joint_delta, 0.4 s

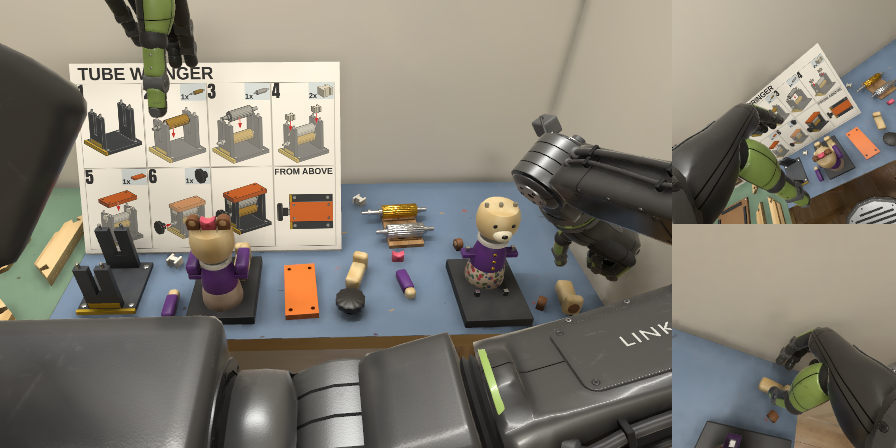R joints 0 112 -13 112 66 -78 131, 386 -566 78, 27 -3 -96, -12 -99 0, 31, tips 16 23 124, 24 70 125, 6 70 125, -10 40 66, -21 39 59. L joints 137 7 -78 89 100 -103 85, 355 -64 361, 0 0 -100, -100 0 0, 96, tips 15 12 123, 21 -106 124, 4 -106 125, -13 -107 122, -28 -104 102. Torso joints 282. Camera -109 -205 546, 78 -3 -62, -4 -100 0

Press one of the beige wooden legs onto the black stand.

R464481510500471500537502t499499500i500502500m500501500r500500501l500500501
